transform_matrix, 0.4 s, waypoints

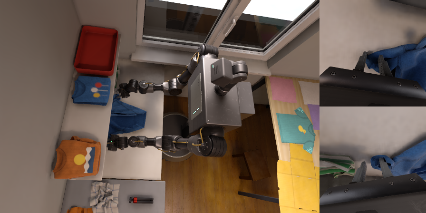R 606 -200 22, 59 4 -81, -30 94 -17, 38. L 641 199 17, 59 -6 -81, -9 -100 0, 33. Base. Camera 443 387 1434, -12 -34 -93, -99 -4 14
right matrix: -0.750 -0.304 0.588 0.606 -0.347 0.937 0.042 -0.200 -0.563 -0.173 -0.808 0.022; gripper: 0.038
left matrix: 0.806 -0.088 0.586 0.641 -0.069 -0.996 -0.056 0.199 0.589 0.005 -0.808 0.017; gripper: 0.033
base: 0.000 0.000 0.000

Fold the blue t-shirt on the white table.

right matrix: -0.751 -0.305 0.585 0.606 -0.345 0.937 0.045 -0.198 -0.562 -0.169 -0.809 0.022; gripper: 0.023
left matrix: 0.806 -0.091 0.585 0.640 -0.073 -0.996 -0.055 0.196 0.588 0.001 -0.809 0.015; gripper: 0.020
